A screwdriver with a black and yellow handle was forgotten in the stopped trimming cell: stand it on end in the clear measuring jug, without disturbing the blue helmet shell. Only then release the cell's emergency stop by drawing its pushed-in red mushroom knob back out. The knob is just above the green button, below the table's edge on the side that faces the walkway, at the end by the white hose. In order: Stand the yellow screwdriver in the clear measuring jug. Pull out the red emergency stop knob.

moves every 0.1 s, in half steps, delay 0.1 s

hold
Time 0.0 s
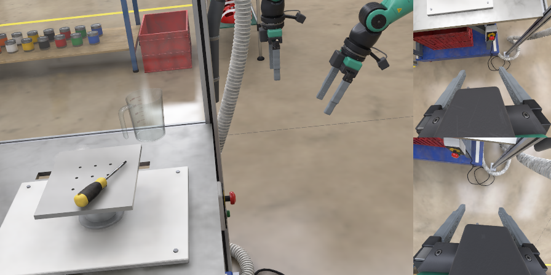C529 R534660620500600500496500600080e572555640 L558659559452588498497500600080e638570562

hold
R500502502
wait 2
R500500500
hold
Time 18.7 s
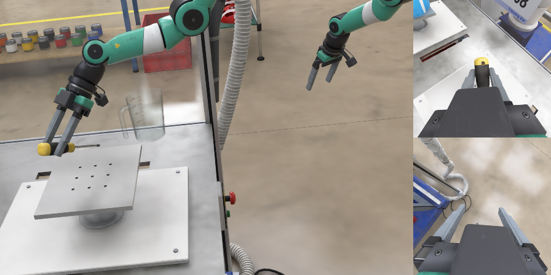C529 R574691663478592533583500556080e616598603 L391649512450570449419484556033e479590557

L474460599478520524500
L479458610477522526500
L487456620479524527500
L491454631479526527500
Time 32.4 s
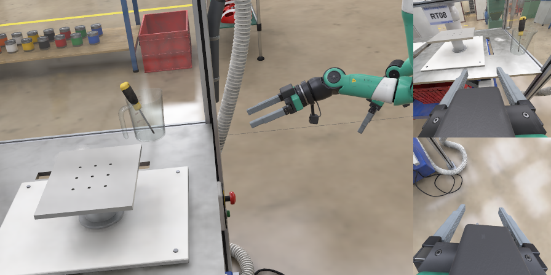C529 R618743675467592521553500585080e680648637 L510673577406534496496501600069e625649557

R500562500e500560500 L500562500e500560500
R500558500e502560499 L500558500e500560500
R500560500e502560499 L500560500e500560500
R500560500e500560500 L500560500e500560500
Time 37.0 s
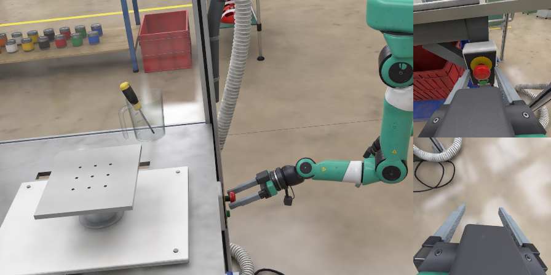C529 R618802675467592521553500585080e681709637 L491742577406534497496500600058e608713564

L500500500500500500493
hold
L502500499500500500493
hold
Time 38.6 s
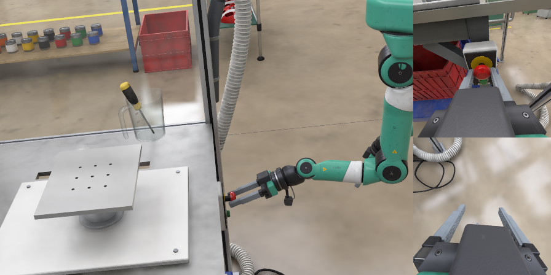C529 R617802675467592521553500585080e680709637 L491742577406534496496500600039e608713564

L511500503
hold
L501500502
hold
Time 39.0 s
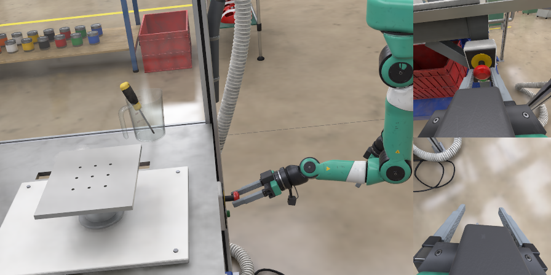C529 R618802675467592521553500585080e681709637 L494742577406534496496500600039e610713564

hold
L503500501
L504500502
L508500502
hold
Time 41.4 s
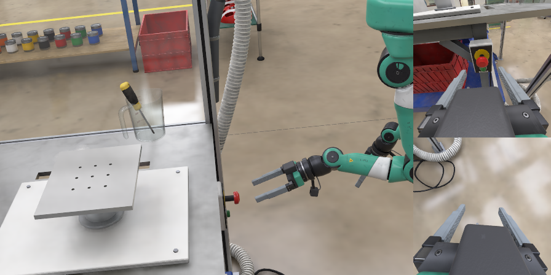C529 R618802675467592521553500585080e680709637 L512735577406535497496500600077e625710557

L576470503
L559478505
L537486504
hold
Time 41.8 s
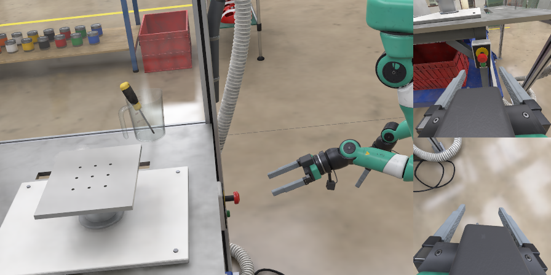C529 R618802675467592521553500585080e680709637 L523731577406535497496500600080e633706548

L505498501
hold
hold
hold
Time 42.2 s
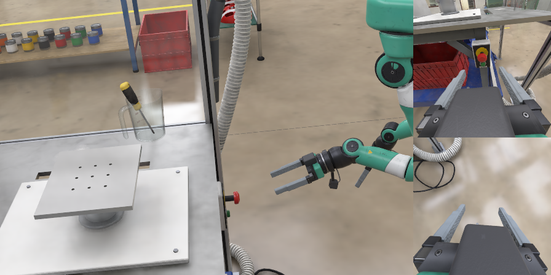C529 R618802675467592521553500585080e680709637 L525730578406534497496500600080e634706546

hold
hold
hold
hold
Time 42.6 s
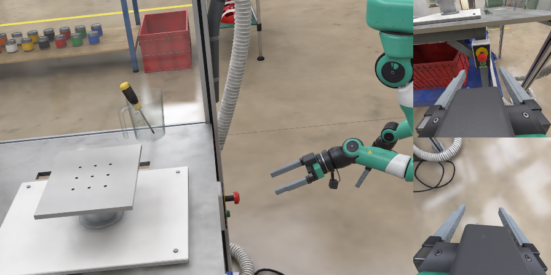C529 R618802675467592521553500585080e681709637 L525730578406534497496500600080e634706546

hold
hold
hold
hold
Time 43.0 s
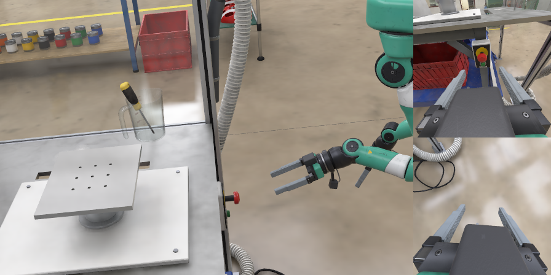C529 R618802675467592521553500585080e681709637 L525730578406534497496500600080e634706546

done
